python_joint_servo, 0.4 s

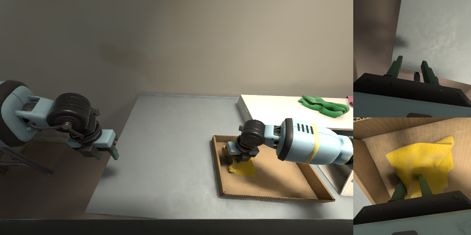R joints 92 54 -96 110 71 -74 60, 429 -266 17, 0 0 -100, -1 -100 0, 33. L joints 132 56 -118 130 -88 75 -109, 374 242 166, 0 0 -100, 0 -100 0, 50. Torso joints 455. Base. Head 0 46. Camera 164 0 572, 70 0 -72, 0 -100 0
right.servo_j([1.597, 0.938, -1.672, 1.918, 1.248, -1.300, 1.046])
right.gripper.move(0.033)
left.servo_j([2.299, 0.969, -2.064, 2.263, -1.529, 1.301, -1.909])
left.gripper.move(0.050)
torso.move(0.455)
base.move(0.000, 0.000, 0.000)
head.move(-0.001, 0.798)

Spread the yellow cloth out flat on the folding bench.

right.servo_j([1.593, 0.950, -1.671, 1.915, 1.248, -1.291, 1.031])
right.gripper.move(0.022)
left.servo_j([2.299, 0.968, -2.063, 2.262, -1.528, 1.302, -1.909])
